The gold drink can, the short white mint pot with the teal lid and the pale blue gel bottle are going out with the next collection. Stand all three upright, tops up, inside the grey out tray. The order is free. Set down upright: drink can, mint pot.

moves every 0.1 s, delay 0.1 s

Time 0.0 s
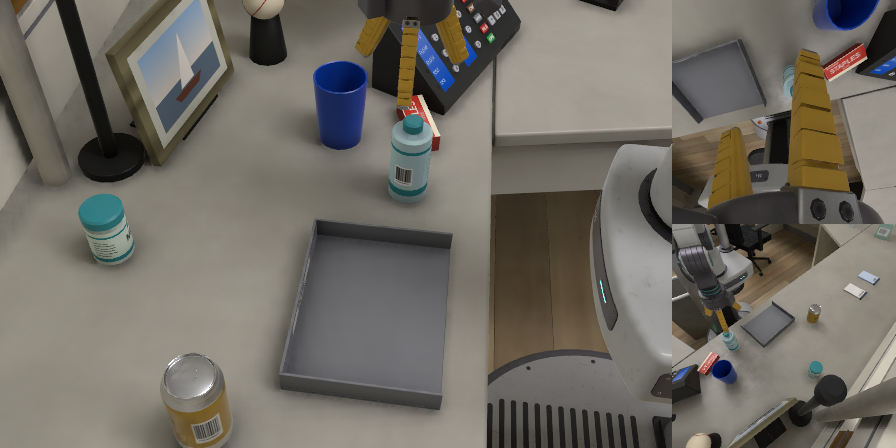C547 R525643445500600500513500599101e567538419

hold
R502507502
R504519506500499500500
R507531510
R509539512500498500500
R508537510
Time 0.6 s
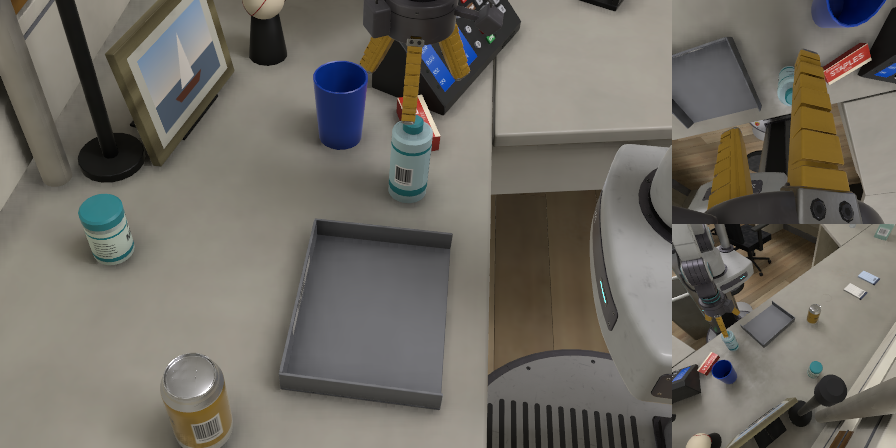C547 R527653448500600500512500599100e564541423

R505528507
R503516503
R501506501
hold
R500500500500499500500
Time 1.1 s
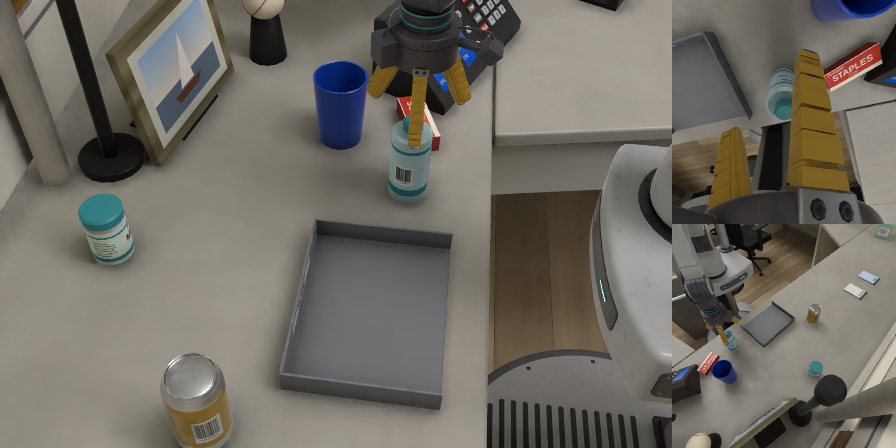C547 R529663451500600500511500599100e559547429

hold
R500500500500500500500
R500507500
R500518501
R499527501
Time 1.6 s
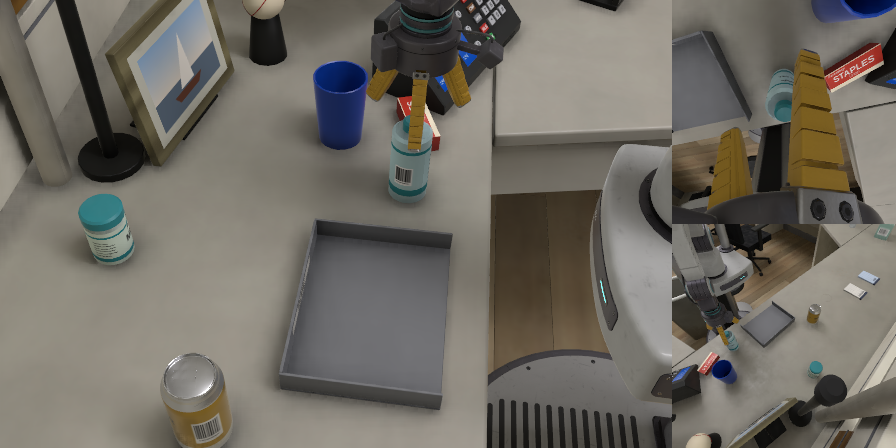C547 R529666451500600500510500599100e558548430

R499531501500500500477
R499528500
R500521500
R500512500
hold
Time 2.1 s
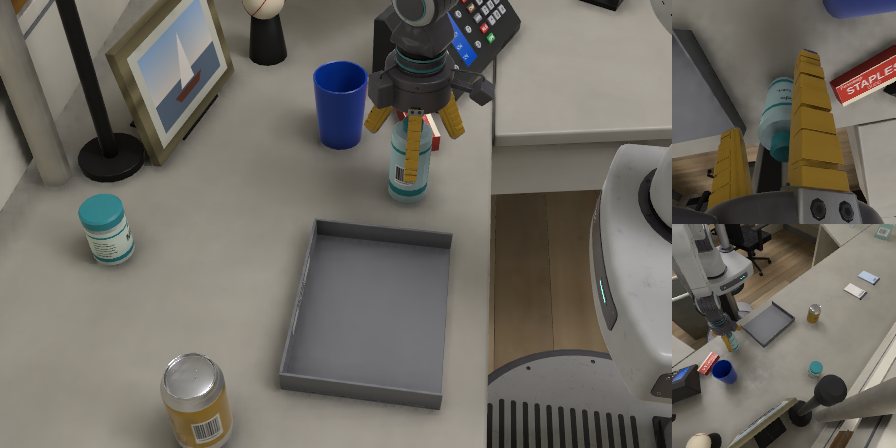C547 R529680451500600500510500599099e551558435

hold
R500499500500500500460
R500500500500500500460
R500500500500500500460
R500500500500500500460
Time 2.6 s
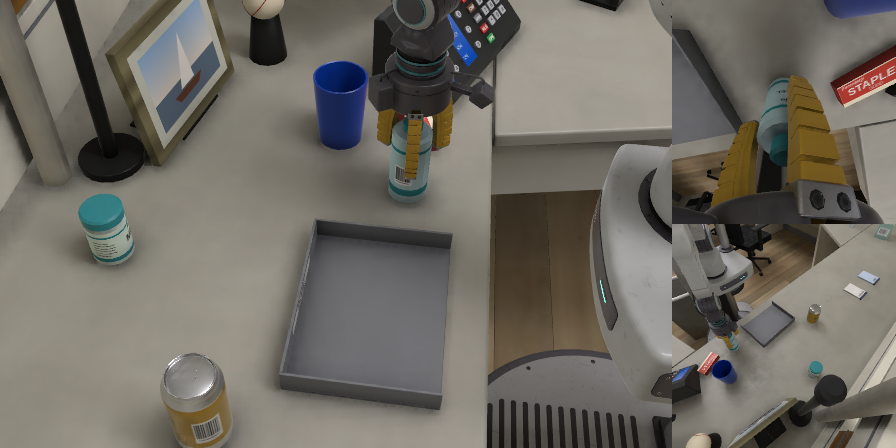C547 R529680451500600500510500599061e551558435

R500500500500500500460
R500500500500500500490
R500498500500500500490
R500489499500500500490
R500479499
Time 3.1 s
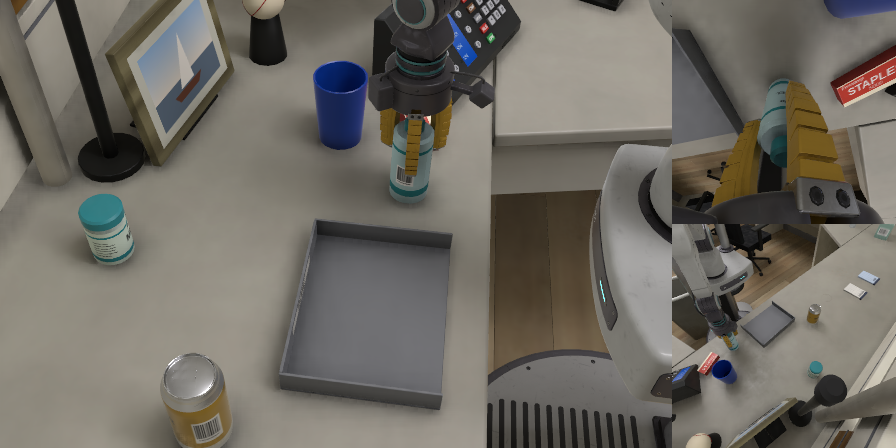C547 R529679451500600500510500599053e551558435

R500473499
R499474499500499500500
R499484499
hold
hold
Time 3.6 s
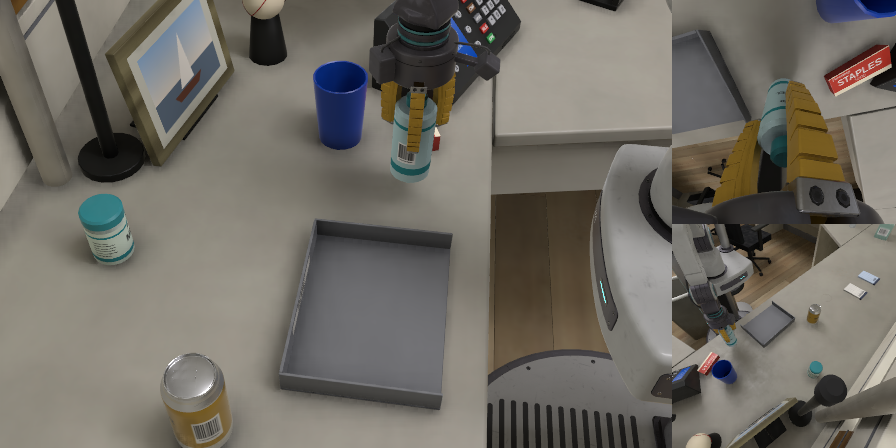C547 R529668450500600500509500600053e556550431

hold
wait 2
R495496490500497500500
R489492478500493500500
R482489466500488500500
R477488459500485500500
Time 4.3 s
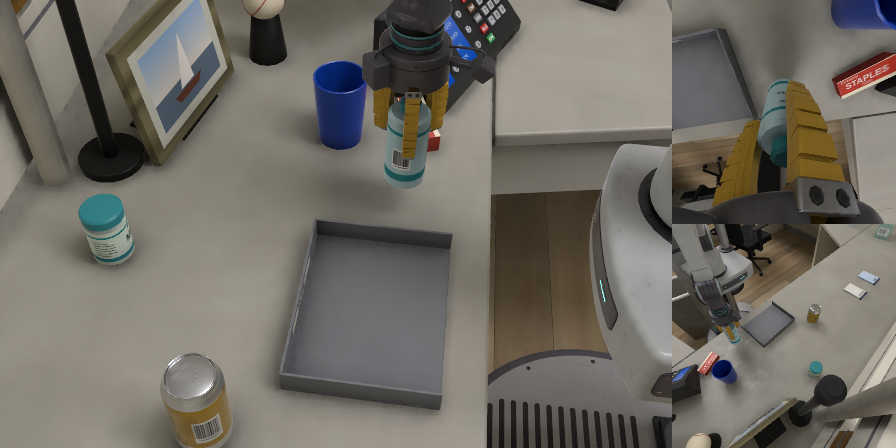C547 R525666444500600500502500600053e555549427

R475486455500485500500
R476487455500485500500
R477490459500485500500
R480496464500487500500
R486511475500492500500
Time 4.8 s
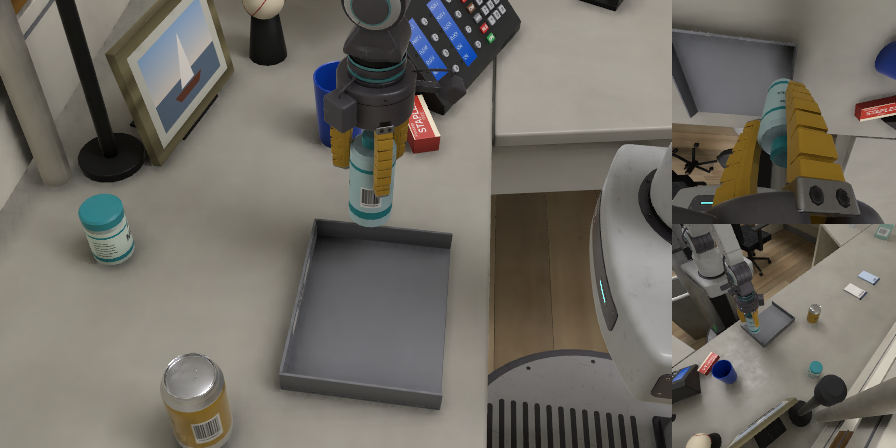C547 R513661420500600500474500596053e551546411

R493527487500496501500
R498535496500498501500
R500535499
R500527501
R500516501500500500500
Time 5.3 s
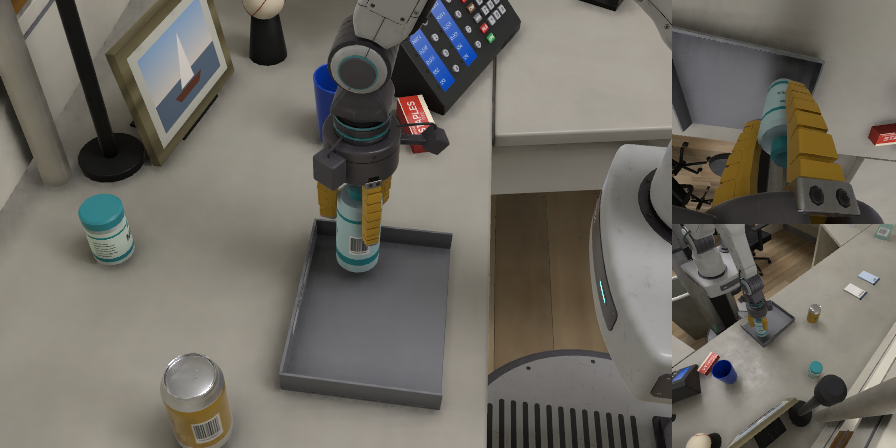C547 R510676414500600500468500595053e542555408

R501507501
hold
hold
R500499501
hold
hold
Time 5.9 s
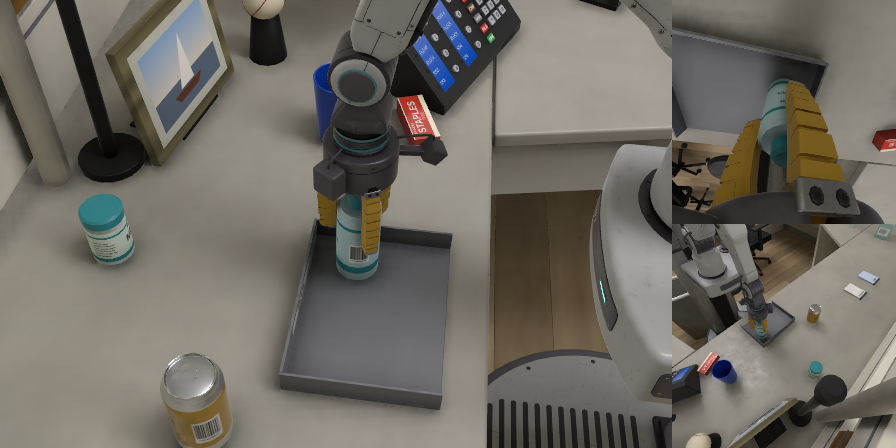C547 R510679415500600500468500595053e539558409

hold
R500500500500500500525
hold
hold
hold
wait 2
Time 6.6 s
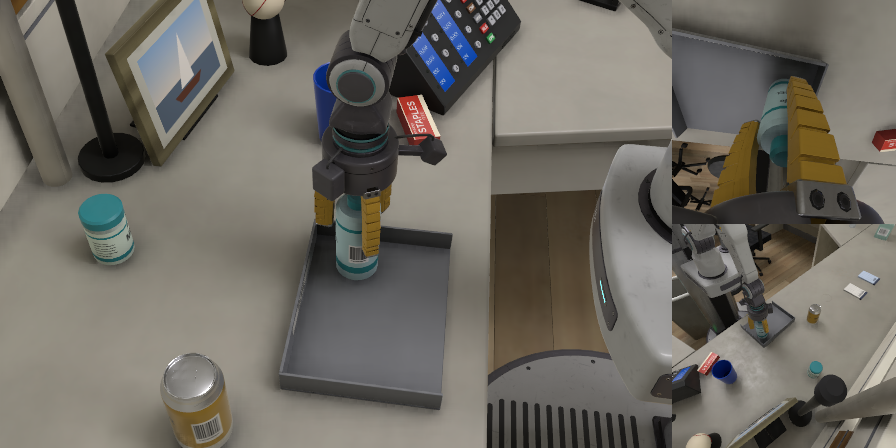C547 R510679415500600500468500595066e539558409

hold
hold
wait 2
R501489500500500500523
R501477500
R501466500500501501500
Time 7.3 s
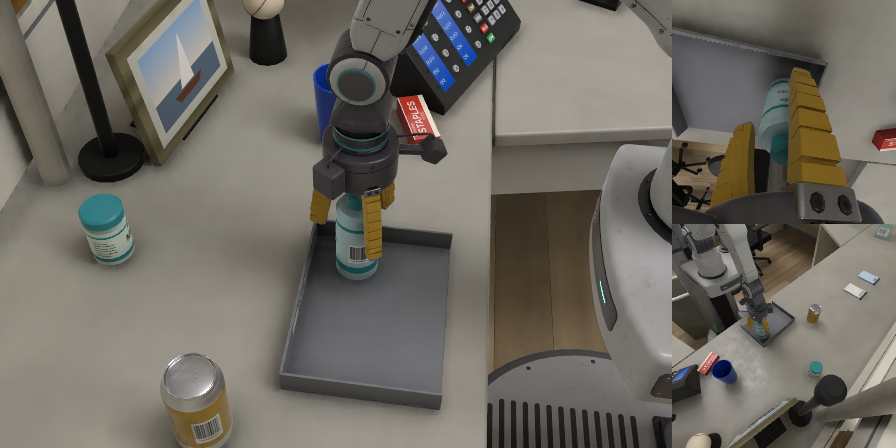C547 R510677414500600500468500595077e540557409

R498462501500501502500
R486468502501503504500
R471480502501505506500
R458492503501506509500
R451500504501508511500
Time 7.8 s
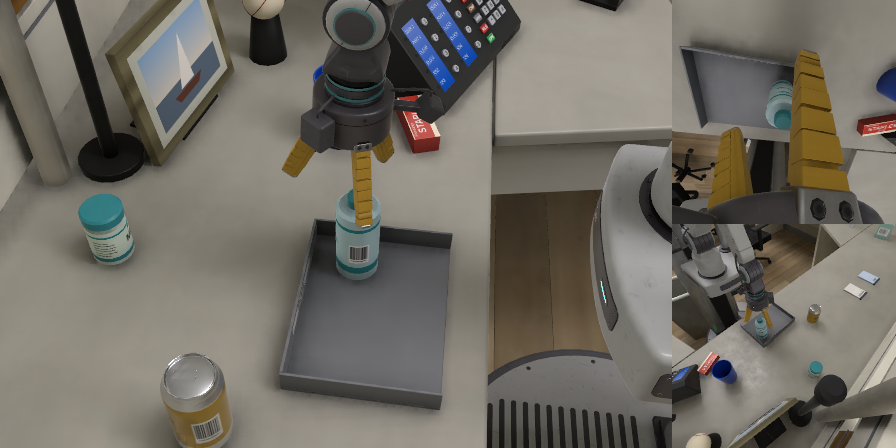C547 R504660415494600501472497596100e548548407

R448503505501508513500
R448503504500508513500
R448503503500508513500
R448503503499508514500
R448503504499509514500
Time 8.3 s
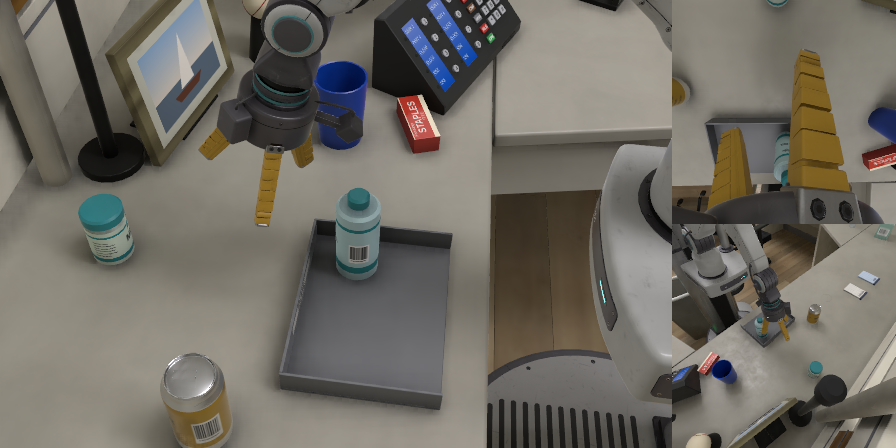C547 R476661416473596504488492599100e540557406

R448502504498508514500
R449502504498508514500
R449503504497508513500
R452504504497507513500
R457504503497506512500
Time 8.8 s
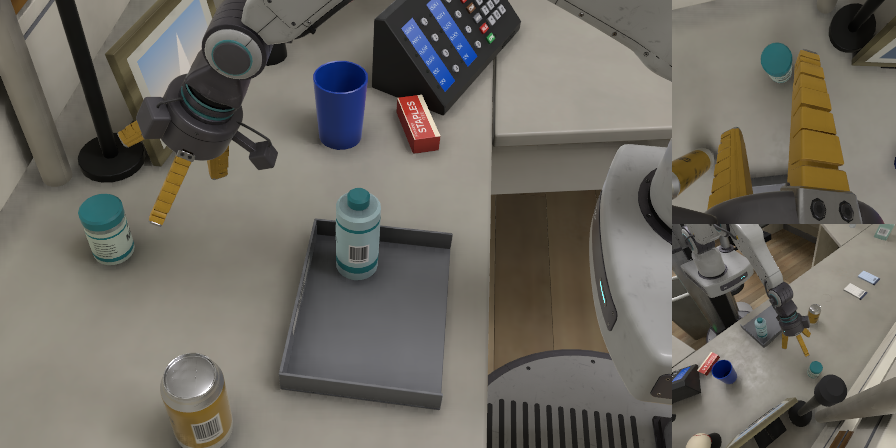C547 R448663418451587507506495600100e531571407

R469506503498505509500
R480508502499503506500
R491505501499501504500
R498501500
R500499501500500501500
